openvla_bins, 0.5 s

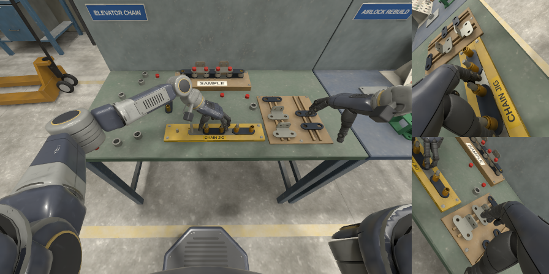R 368 -38 507, 0 58 82, -43 -74 52, 96, tips 15 -12 123, 21 106 124, 4 106 125, -13 107 122, -28 104 102. L 32 -38 689, 3 58 81, -100 5 -1, 96, tips 15 10 124, 24 -103 125, 6 -104 125, -10 -41 66, -21 -39 59. Base. Head 0 54. Camera 1433, 0 -58 -81

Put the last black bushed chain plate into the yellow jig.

128 128 128 128 128 128 255 128 128 128 128 128 128 128 128 128 128 128 128 128 128 128 118 101 105 128 116 112 255 128 128 128 128 128 128 128 128 128 128 128 128 128 128 128 128 128 128 128 128
